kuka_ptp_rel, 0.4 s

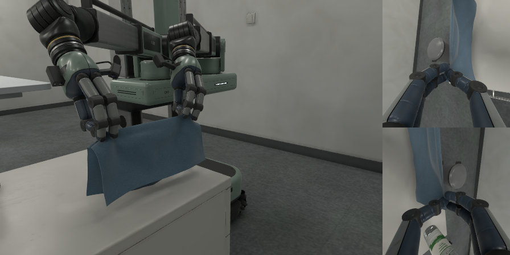R joints 56 94 238 32 -73 -59, 571 -714 735, 61 -1 -79, 79 -1 61, 0, tips 0 -5 142, 12 5 144, -12 7 145. L joints -55 91 273 -13 -47 50, 574 -520 735, 54 -49 -69, -79 1 -62, 0, tips 0 6 146, 12 -3 148, -12 -5 147. Torso joints 377. Camera 968 -923 857, -67 70 -26, 73 69 -2

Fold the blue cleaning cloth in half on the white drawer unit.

R: PTP_REL {A1 1.75, A2 -1.21, A3 -14.8, A4 -3.55, A5 -2.22, A6 -1.03}
L: PTP_REL {A1 -1.91, A2 -1.42, A3 -15.8, A4 2.11, A5 -1.17, A6 2.46}
